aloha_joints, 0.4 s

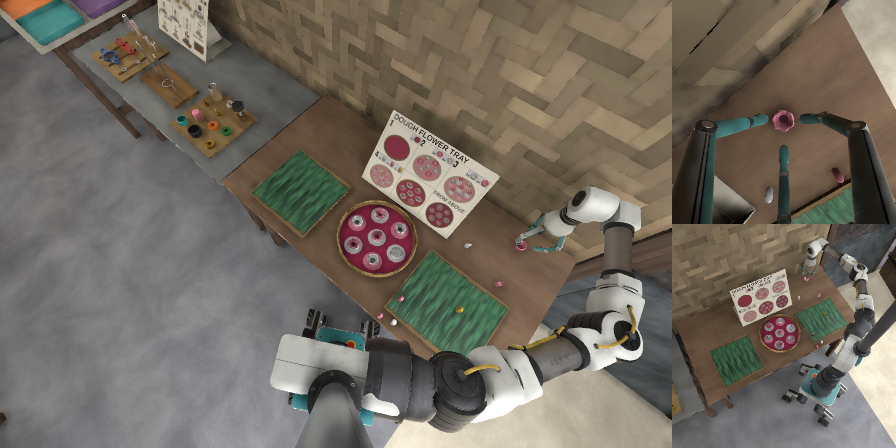R joints 64 67 -62 55 -100 86 -5, 547 -597 66, -1 0 -100, -99 15 1, 56, tips 0 -34 199, 29 17 199, -30 17 200. Torso joints 375. Base. Camera 55 -1 1076, 38 8 -92, 20 -98 -1
[1.115, 1.161, -1.084, 0.966, -1.749, 1.501, -0.079, 0.32, 0.000, -0.034, 0.199, 0.029, 0.017, 0.199, -0.030, 0.017, 0.200, 0.375, 0.000, 0.000, 0.000]

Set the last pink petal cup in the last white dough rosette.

[1.108, 1.162, -1.085, 0.972, -1.750, 1.491, -0.073, 0.32, 0.000, -0.035, 0.199, 0.029, 0.017, 0.199, -0.030, 0.017, 0.200, 0.375, 0.000, 0.000, 0.000]
